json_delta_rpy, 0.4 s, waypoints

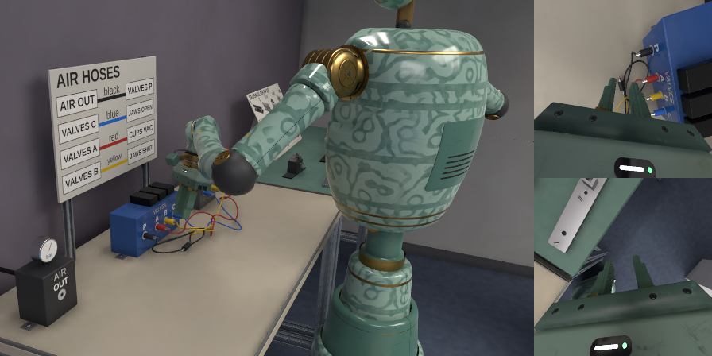R 338 -429 149, 30 -16 -94, -17 -98 11, 34. L 310 449 114, -2 30 -95, 100 1 -2, 25. Base. Camera -710 1078 625, 71 -63 -32, -65 -76 6

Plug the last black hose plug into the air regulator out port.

{"right": {"position": {"x": 0.2, "y": 0.4, "z": 0.3}, "rotation": {"roll": 0.1, "pitch": -0.5, "yaw": 0.0}}, "left": {"position": {"x": -2.4, "y": -10.0, "z": -8.1}, "rotation": {"roll": -0.3, "pitch": 0.1, "yaw": 6.3}}, "base": {"forward": 0.4, "left": 0.2, "turn_left": -0.1}}
